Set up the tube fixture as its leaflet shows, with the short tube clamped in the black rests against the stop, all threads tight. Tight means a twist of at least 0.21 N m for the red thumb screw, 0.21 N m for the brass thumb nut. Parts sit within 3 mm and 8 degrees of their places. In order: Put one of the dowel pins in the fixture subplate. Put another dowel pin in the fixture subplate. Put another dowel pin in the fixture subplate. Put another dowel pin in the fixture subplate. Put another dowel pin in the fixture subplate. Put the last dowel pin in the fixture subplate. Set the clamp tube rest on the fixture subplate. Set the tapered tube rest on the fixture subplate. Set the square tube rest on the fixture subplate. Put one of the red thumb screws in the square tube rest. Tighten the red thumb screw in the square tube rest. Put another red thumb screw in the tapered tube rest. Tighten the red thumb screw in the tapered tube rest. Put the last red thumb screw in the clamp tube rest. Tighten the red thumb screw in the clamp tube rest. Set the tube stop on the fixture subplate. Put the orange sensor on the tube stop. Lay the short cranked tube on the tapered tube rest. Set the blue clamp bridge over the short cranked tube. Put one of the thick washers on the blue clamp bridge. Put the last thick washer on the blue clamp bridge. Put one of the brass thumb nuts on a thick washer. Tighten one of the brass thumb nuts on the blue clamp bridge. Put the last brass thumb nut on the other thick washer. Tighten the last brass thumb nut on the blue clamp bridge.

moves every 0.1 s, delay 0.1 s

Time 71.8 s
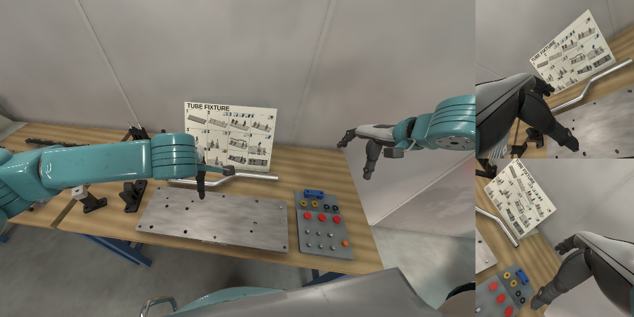C549 R581592335500600500484500599096t515488623i521606624m504606625e629517260 L475601327500600500516500401096t515512623i521394624m504394625e406557291

hold
R500502500 L500502500
R500506500e501509499 L500506500e501515498
R500511500e501515499 L500511500e502528497
R500516500e501519499 L500516500e503534497
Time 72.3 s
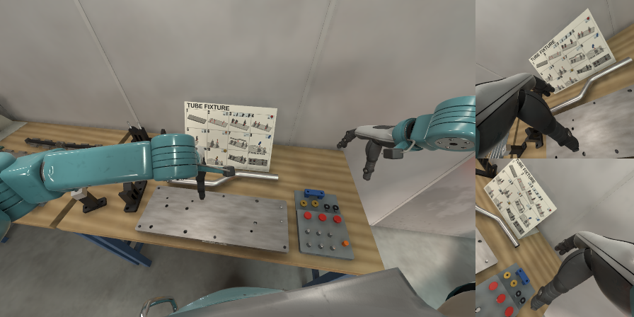C549 R581593335500600500484500599096t515488623i521606624m504606625e630517259 L475601327500600500516500401096t515512623i521394624m504394625e406558290

R500520501e501522500 L500520501e503535498
R500524500e501525501 L500525500e503538497
R500525500e501525502 L500526500e503537497
R500523500e500521502 L500522500e502532498
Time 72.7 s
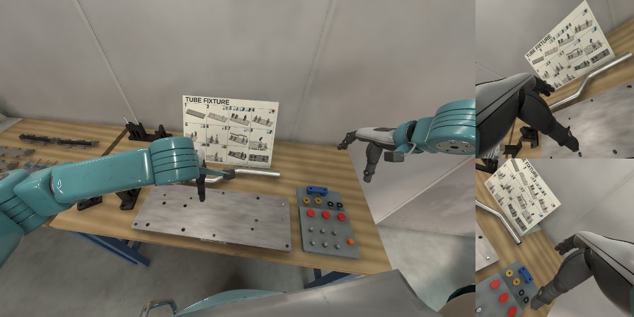C549 R581594333500600500484500599096t515488623i521606624m504606625e630518258 L475603326500600500516500401096t515512623i521394624m504394625e407565288

R500521500e500519501 L500520500e502529500
R500520500e499519501 L500521500e502529500
R500519500e499517501 L500520500e503528501
R500520500e499517502 L500520500e503529501
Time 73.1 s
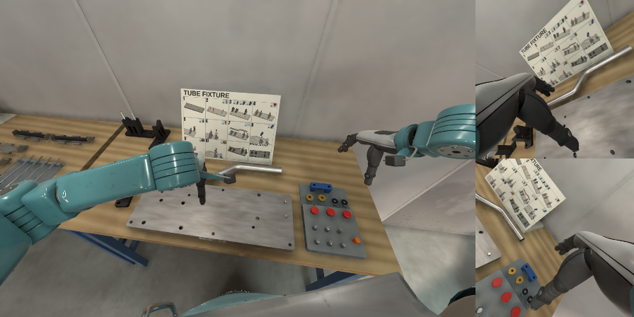C549 R581595332500600500484500599096t515488623i521606624m504606625e631518257 L475603324500600500516500401096t515512623i521394624m504394625e409570285

R500520500e499517502 L500520500e503529501
R500521500e499518502 L500521500e503529501
R500522500e499518502 L500522500e503529501
R500520500e499517502 L500520500e503529501
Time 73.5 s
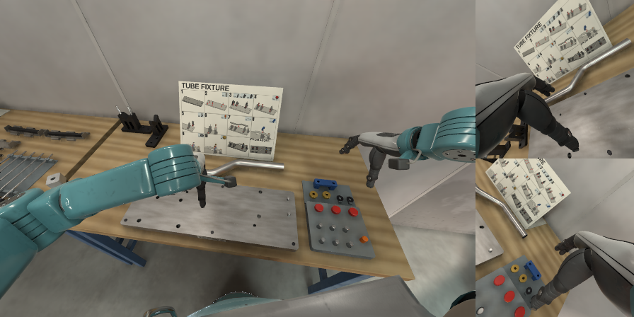C549 R582595329500600500484500599096t515488623i521606624m504606625e630518255 L476603322500600500516500401096t515512623i521394624m504394625e410575283

R500520500e499517502 L500520500e503528501
R500519500e498516502 L500520500499500500500e503527502
R500519500e498515502 L500519500e503528502
R500521500499500500500e498516502 L500520500e504530501
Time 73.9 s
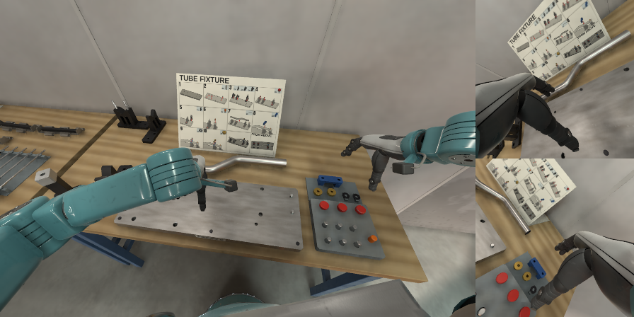C549 R582594327500600500484500599096t515488623i521606624m504606625e630516253 L476603319500600499516499401096t515512623i521394624m504394625e412579281

R500521500e498517502 L500521500e504531501
R500521500e498517501 L500522500e504531501
R500521500e498517501 L500521500e502526503
R500520500e498516501 L500520500e499519507
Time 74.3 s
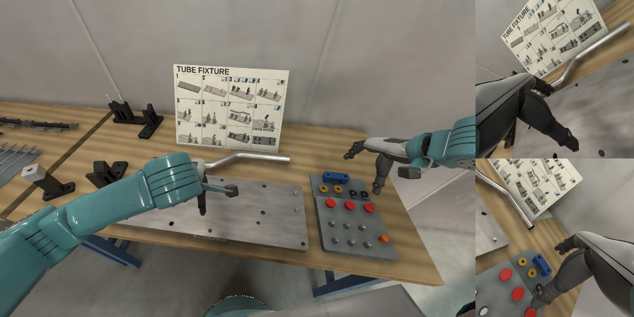C549 R582594324500600499484501599096t515488623i521606624m504606625e630513251 L476603317500600499516499401096t515512623i521394624m504394625e413580279

R500517500e497513499 L501517500501500500500e497514510
R500512500501500500500e496509498 L500512500e498511512
R500507499e497506497 L500506500e499506508
Le499501503
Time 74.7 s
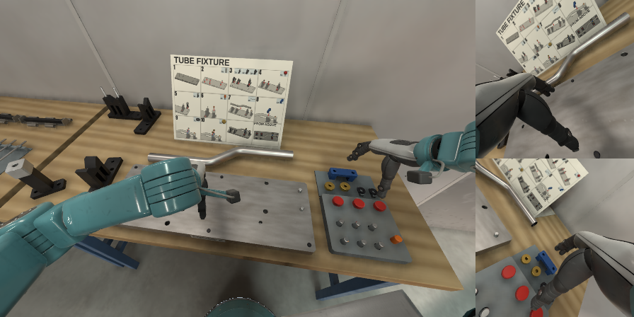C549 R583592321500600500484500599096t515488623i521606624m504606625e629510248 L477601313500600500516500401096t515512623i521394624m504394625e413579279

hold
hold
hold
hold
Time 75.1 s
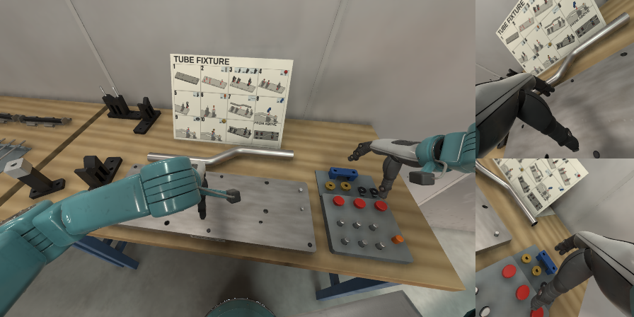C549 R583592321500600500484500599096t515488623i521606624m504606625e629510247 L477600313500600500516500401096t515512623i521394624m504394625e413579280

R500489500
R500477500
R499468500
R499463500
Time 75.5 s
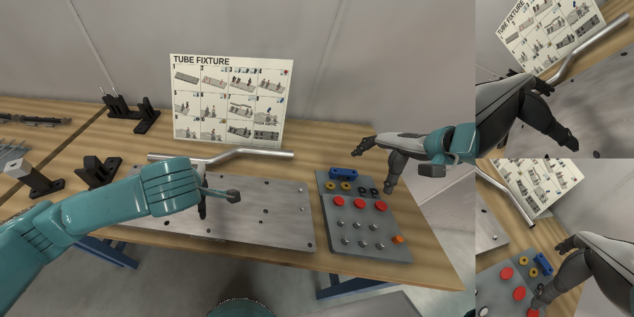C549 R583585321500600500484500599096t515488623i521606624m504606625e627506245 L477600313500600500516500401096t515512623i521394624m504394625e413579280

R500461500
R501462500
R500467500
R500473500
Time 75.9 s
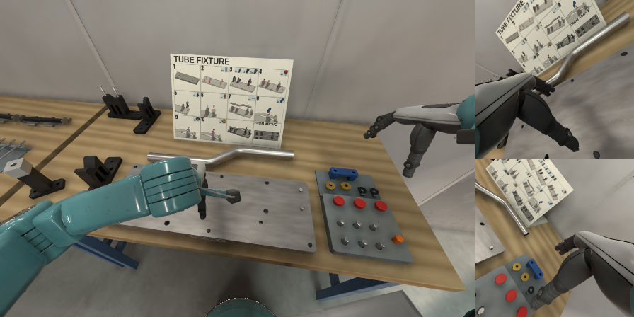C549 R583569321500600500484500599096t515488623i521606624m504606625e621495239 L477600313500600500516500401096t515512623i521394624m504394625e413579280

R500485500
R500495500
hold
hold
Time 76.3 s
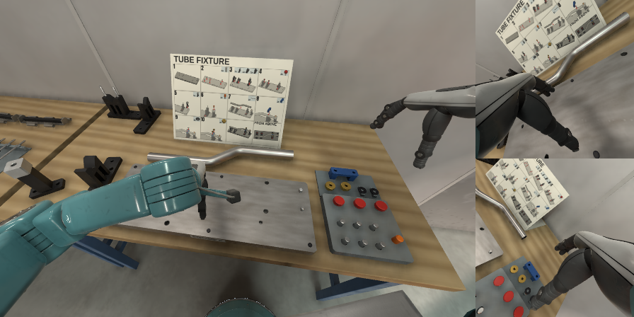C549 R583563321500600500484500599096t515488623i521606624m504606625e620493236 L477600313500600500516500401096t515512623i521394624m504394625e413579280

hold
R502499502
R507494507502499498500e505508501
R514487513503499497500e511517501
R521481518504498496500e516525503
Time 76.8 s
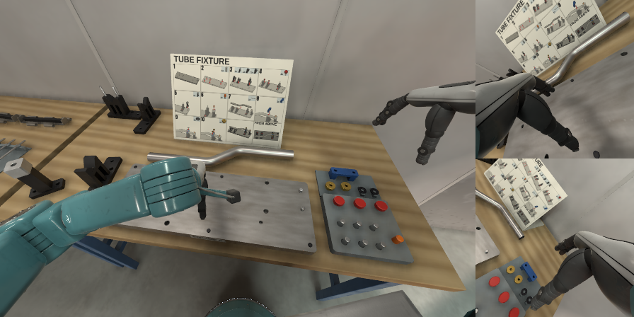C549 R585561323502600502483499599096t515488623i521606624m504606625e621495236 L477600313500600500516500401096t515512623i521394624m504394625e413579280

R527476520504497495500e518531507
R531473520503496495500e519537511
R532473519502495496500e518542517
R531475516500493497500e515544523
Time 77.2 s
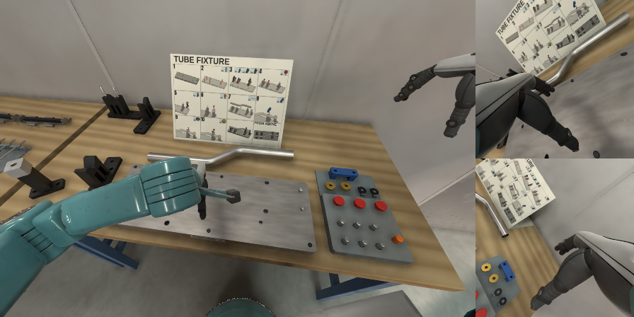C549 R597551332508599507478495597096t515488623i521606624m504606625e628508238 L477600313500600500516500401096t515512623i521394624m504394625e413579280

R528478511498491499500e511544528
R523482507497488501500e506541532
R517486505496485502500e501536535
R510490503495483502500
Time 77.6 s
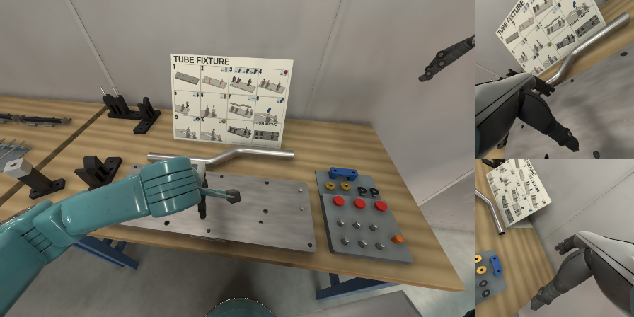C549 R608542336506600506463497593096t515488623i521606624m504606625e633526249 L477600313500600500516500401096t515512623i521394624m504394625e413579280

R505493501496483503500
R501496500497484503500e494516527
R499497499498487502500e493511523
R499498500498492501500
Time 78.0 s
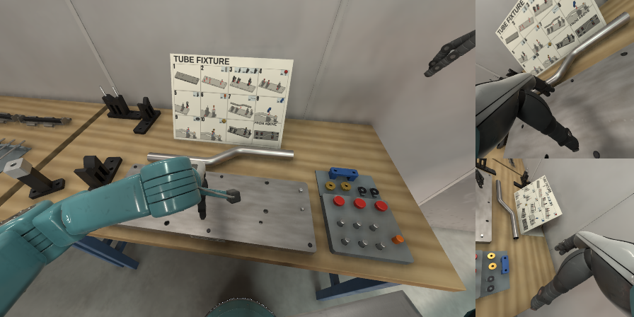C549 R610539336500600501442499581096t515488623i521606624m504606625e631537263 L477600313500600500516500401096t515512623i521394624m504394625e413579280

R500499500499496500500
hold
hold
hold
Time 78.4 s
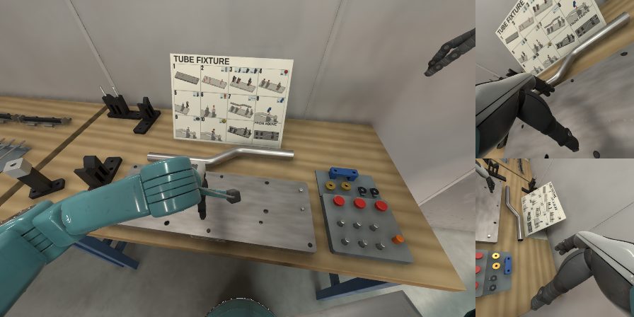C549 R610538336500600500437500578096t515488623i521606624m504606625e630539268 L477600313500600500516500401096t515512623i521394624m504394625e413579280

L498499500
L489491503500501500500e486485503
L479482507e473469505
R499500500 L467476511500502500500e460458500
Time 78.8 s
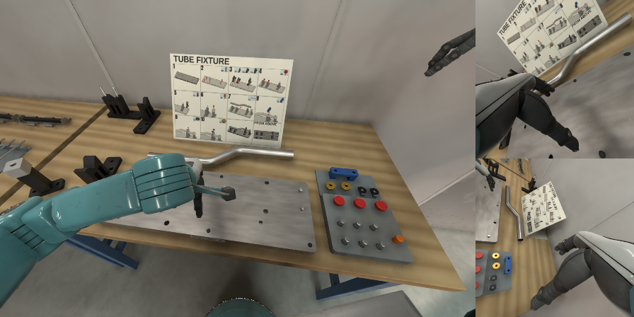C549 R610538336500600500437500578096t515488623i521606624m504606625e630539268 L472596315500600500515500401096t515512623i521394624m504394625e407572282

L458474512500503500500e452453490
L454473511500503500500e452457481
L453474509500503500500e459468474
L452474506500503500500
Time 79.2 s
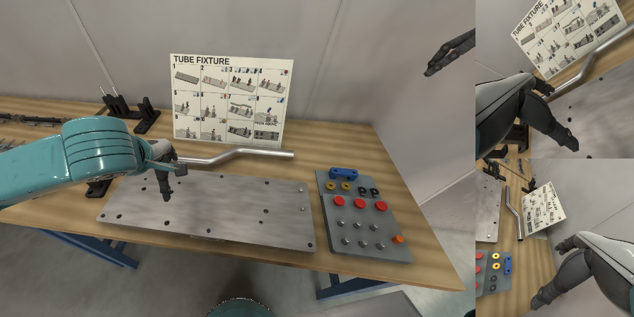C549 R610538336500600500437500578096t515488623i521606624m504606625e630538268 L456587319500600500511500401096t515512623i521394624m504394625e392558278

L452474503500503500500
L452475498500502500500
L452476494500502500500
L453476488500503500500
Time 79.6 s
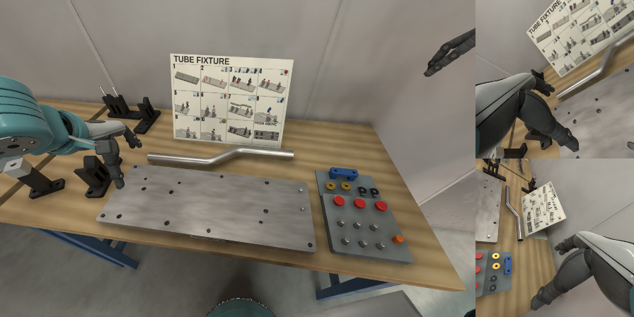C549 R610538336500600500437500578096t515488623i521606624m504606625e630539268 L435576320500600500507500400096t515512623i521394624m504394625e377550263

L455476482500503500500
L457477477500503501500
L458479474499503501500
L459481471499503500500
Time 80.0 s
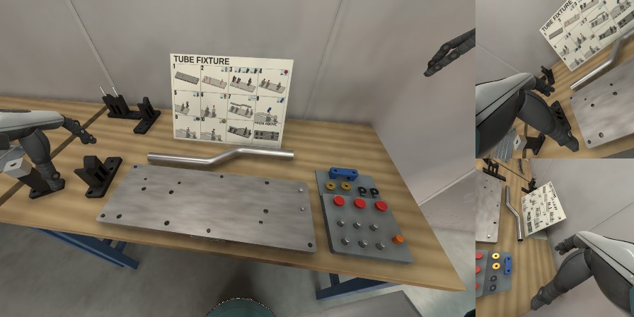C549 R610538336500600500437500578096t515488623i521606624m504606625e630539268 L416565312500600501502501400096t515512623i521394624m504394625e367543242

L461483469
L467488471500502500500
L475494477
L486499488
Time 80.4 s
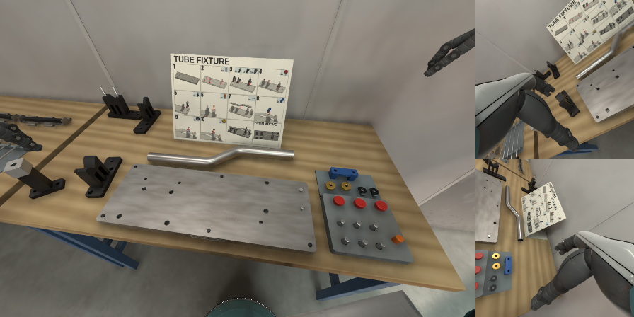C549 R610538336500600500437500578096t515488623i521606624m504606625e630539268 L400559300500600501499501400096t515512623i521394624m504394625e365536218

hold
L499501500
hold
L500500500
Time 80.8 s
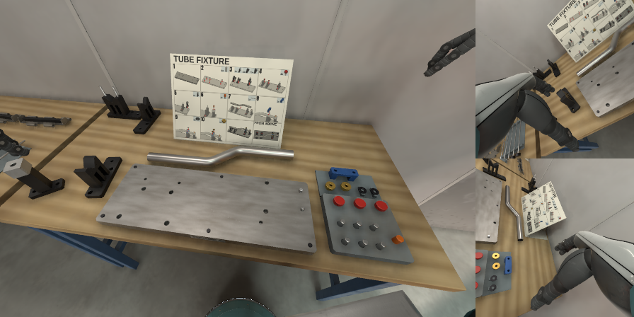C549 R610538336500600500437500578096t515488623i521606624m504606625e630539268 L398559297500600500498500400096t515512623i521394624m504394625e365534212

hold
B500505494
B499513484
B498523473
B498532463
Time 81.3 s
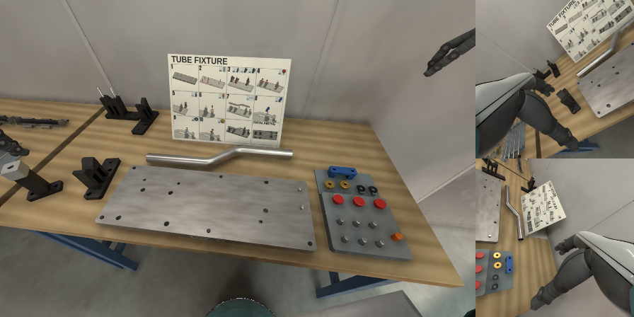C549 R610538336500600500437500578096t515488623i521606624m504606625e629539268 L398559298500600500499500400096t515512623i521394624m504394625e365534212

B498540454
B498548446
B498554438
B498558432
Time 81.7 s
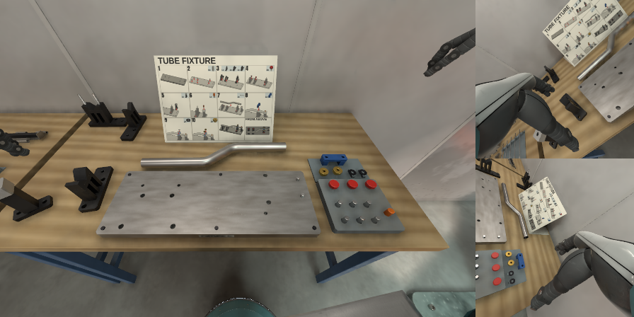C549 R610538336500600500437499578096t515488623i521606624m504606625e629539268 L398559298500600500499500400096t515512623i521394624m504394625e365534212

B498562428
B499565425
B499566423
B499565423
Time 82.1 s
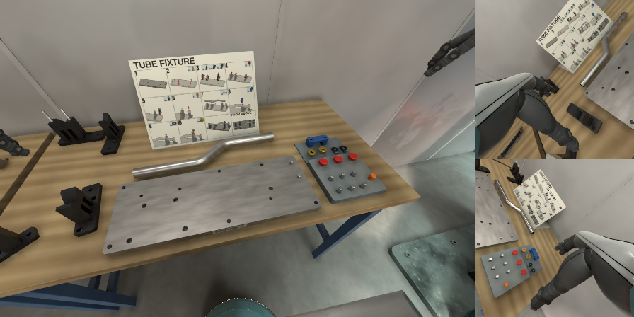C549 R610538336500600501437499578096t515488623i521606624m504606625e630539268 L398559298500600500499500400096t515512623i521394624m504394625e365534212

B499563426
B499560429
B498556434
B498551441
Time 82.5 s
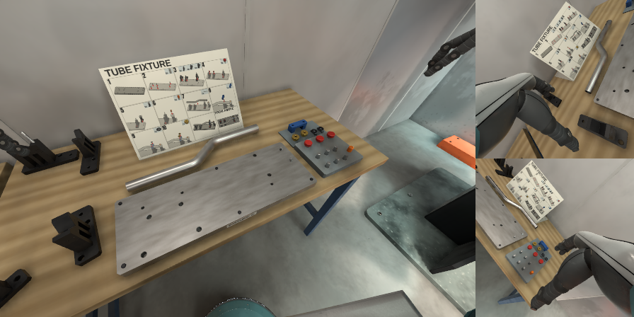C549 R610538336500600501437499578096t515488623i521606624m504606625e628538264 L398559298500600500499500400096t515512623i521394624m504394625e362534215

B498544449
B498537457
B498528467
B499519477
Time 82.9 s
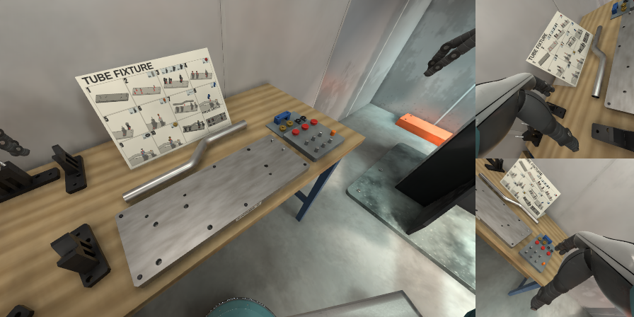C549 R610538336500600501437499578096t515488623i521606624m504606625e630539268 L398559298500600500499500400096t515512623i521394624m504394625e365534212

B500510488
hold
hold
hold
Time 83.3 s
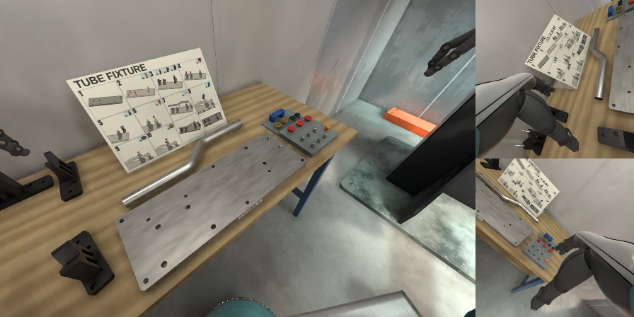C549 R610538336500600500437500578096t515488623i521606624m504606625e630539268 L398559298500600500499500400096t515512623i521394624m504394625e365534212

hold
hold
hold
hold
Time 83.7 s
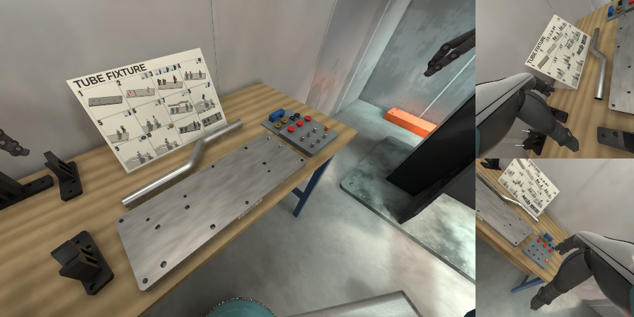C549 R610538336500600500437500578096t515488623i521606624m504606625e630539268 L398559298500600500499500400096t515512623i521394624m504394625e365534212

Rm500499500
Ri498500500m500485500
Ri496500500m500453485
Ri495500500m501445465
Rm502459453
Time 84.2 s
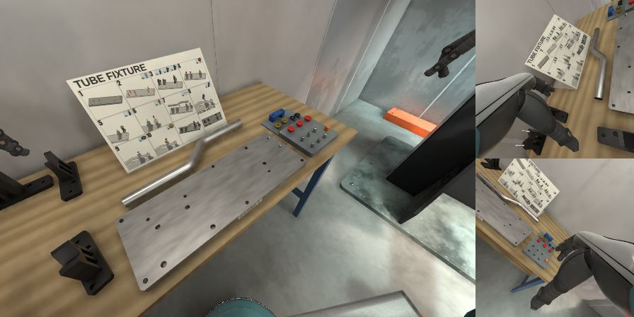C549 R610538336500600500437500578086t515488623i518605624m504572618e630539268 L398559298500600500499500400096t515512623i521394624m504394625e365534212

Ri498500500m502483465
Rm501495483
hold
hold
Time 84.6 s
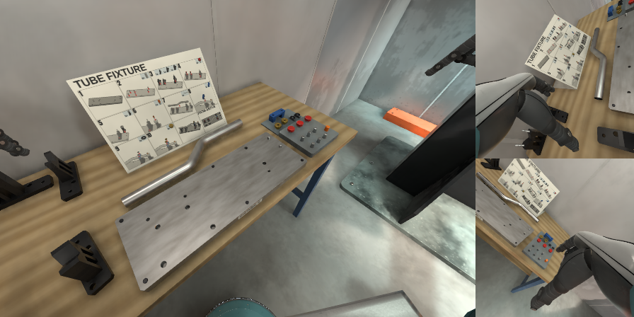C549 R610538336500600500437500578072t515488623i516605624m506544576e630539268 L398559298500600500499500400096t515512623i521394624m504394625e365534212

R496503504500499500500t500505501i500495501m500500499
R491506508500497500500t500511501i500489501
R486512511500496500500t500513501i500488501
R484518513500495500500t500513500i500487500
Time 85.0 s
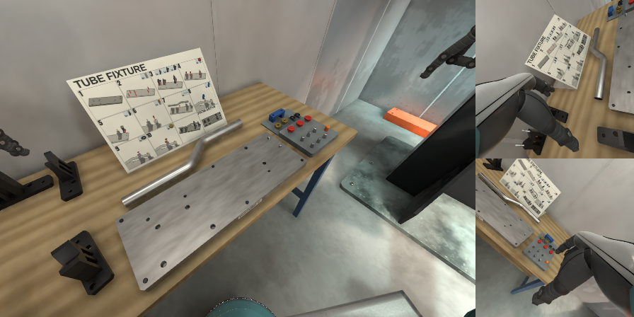C549 R606541339500600500434500576056t515498624i516595625m506544574e629540270 L398559298500600500499500400096t515512623i521394624m504394625e365534212

R483523514500494500500t500512500i500487500
R483525514500494500500t500513500i500487500
R483525514500494500500t500513500i500487500
R483525514500495500500t500511500i500488500
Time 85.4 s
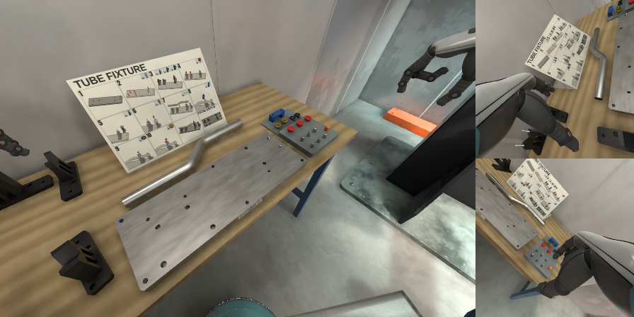C549 R599551345500600500428500569033t515513624i516579625m506544574e627545274 L398559298500600500499500400096t515512623i521394624m504394625e365534212

R483525514500495500500t500509500i500489500
R483526514500494500500t500509500i500496500
R484526514500494500500t500504500i500496500
R484526514500494500500t500507498i500490498m500500499
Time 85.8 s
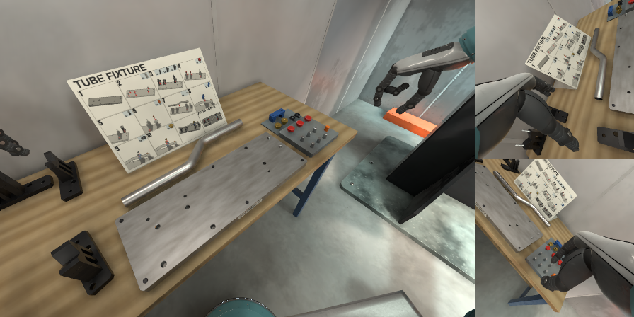C549 R593561350500600500423500564018t515523624i516570625m506544574e625548277 L398559298500600500499500400096t515512623i521394624m504394625e365534212

R483526514501494500500t500501500i499499500m500500501
R484526514501494500500t500505499i500496499m500500499
R484526513500494500500t501517496i502486496m500500497
R484526513500495500500t500501500i500499500m500501500
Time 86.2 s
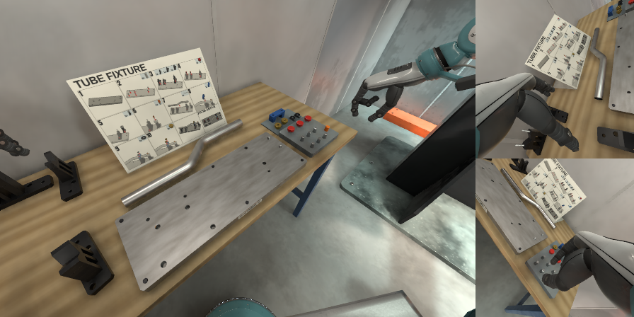C549 R586572356500600500417500557011t515528624i516564624m506544574e620554282 L398559298500600500499500400096t515512623i521394624m504394625e365534212

R484526513500495500500t500495502i499506502m500500501
R484527513500494500500
R484527513500494500500
R485527513500494500500i500502500
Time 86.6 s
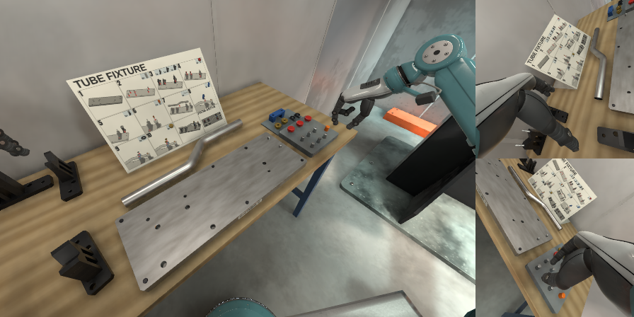C549 R578585363500600499412500548013t515527625i515566626m506544574e613561289 L398559298500600500499500400096t515512623i521394624m504394625e365534212

R485526513501494500500
R485527512501494500500
R486526512500495500500
R487525511500495500500
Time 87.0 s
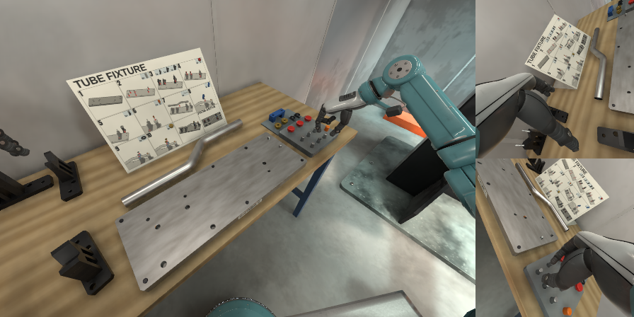C549 R572596368500600500409500541014t515526625i515567625m506544574e608564293 L398559298500600500499500400096t515512623i521394624m504394625e365534212

R490521508500496500500
R494516505501497500500
R497509502
hold
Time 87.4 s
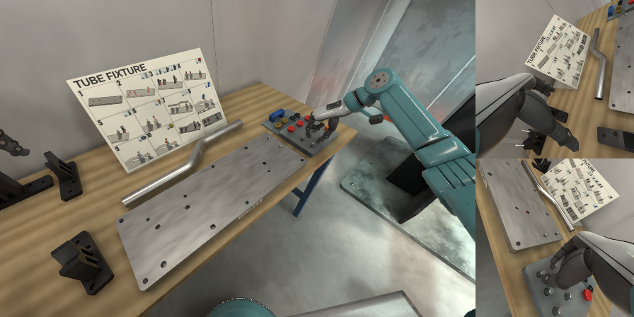C549 R569604371499600500407499536014t515526625i515567625m506544574e602567296 L398559298500600500499500400096t515512623i521394624m504394625e365534212

hold
hold
R501506500499500499500
R502513499t500505499i500497500
R501516499t500507499i500495500
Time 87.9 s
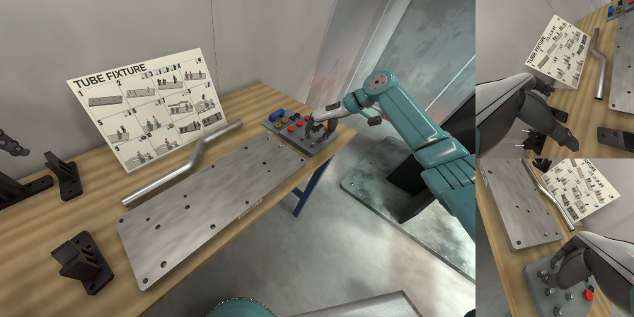C549 R569605371500600500407500536014t515526625i515567625m506544574e602568296 L398559298500600500499500400096t515512623i521394624m504394625e365534212

R500515500i500495500
R499509500t500504500i500495500
Rt499503500i500495500
Rt499503500i500495500
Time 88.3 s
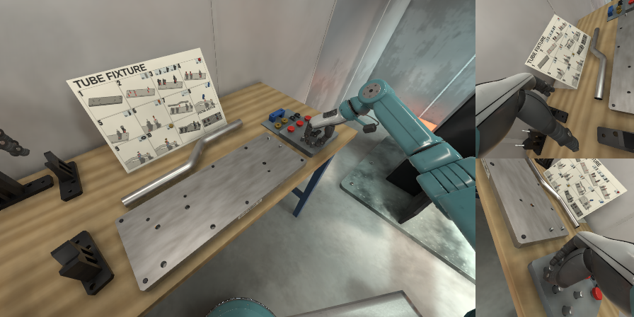C549 R569611370500600499407501536005t516533624i516562626m506544574e601570296 L398559298500600500499500400096t515512623i521394624m504394625e365534212

Rt500504500i501494500
Rt501500500i500498499
Rt501504499i501495498m500500499
Rt501508497i502492497m500500497
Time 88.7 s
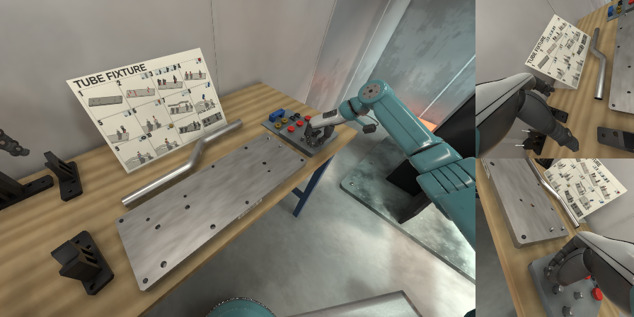C549 R569611370500600500407501536002t515534625i516558626m506544574e601570296 L398559298500600500499500400096t515512623i521394624m504394625e365534212

Rt501511497i502491497
R500498500i501491497m500500497
R499488499500499500500i501490497m500500497
R495478495500497500500m500500497
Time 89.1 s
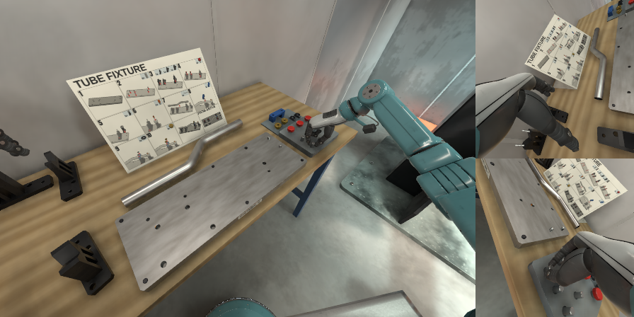C549 R569611370500600499407501536000t516535624i516557625m506544571e601570296 L398559298500600500499500400096t515512623i521394624m504394625e365534212

R481477484500494500500m500500497e508495496
R468482473500491500500
R462488467500490500500m500500497
R460492465500489501500
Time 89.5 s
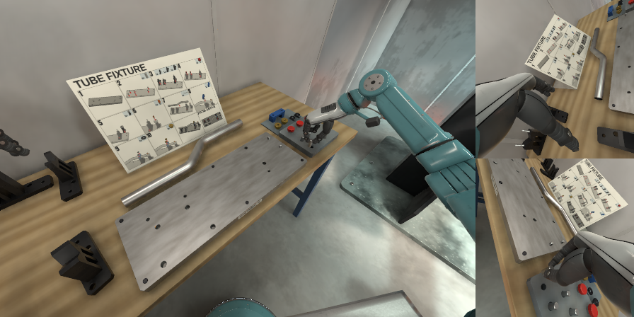C549 R561602364501600500404501528000t515535624i516557626m506544567e604568294 L398559298500600500499500400096t515512623i521394624m504394625e365534212

R460495464499489501500
R459496464499489500500m500501497
R459497465499489500500
R459498465499489501500
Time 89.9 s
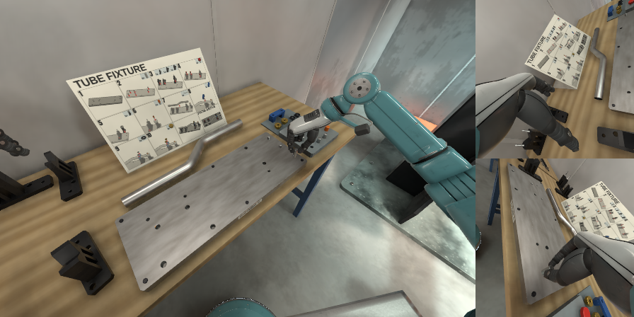C549 R544599349501600500401501513001t515535624i516557626m506544565e604571292 L398559298500600500499500400096t515512623i521394624m504394625e365534212

R459499464499489501500
R459499465500489500500
R459499465500489500500
R460499465500489501500
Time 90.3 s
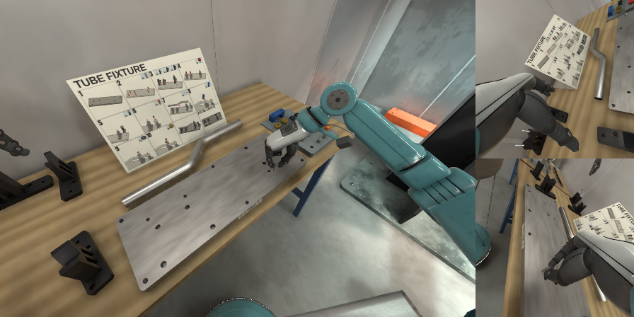C549 R526599334501600500400501496001t516535624i516557626m506545563e599575294 L398559298500600500499500400096t515512623i521394624m504394625e365534212

R460500465499489501500
R459500465499489500500
R459501465500489500500
R460501465500489501500
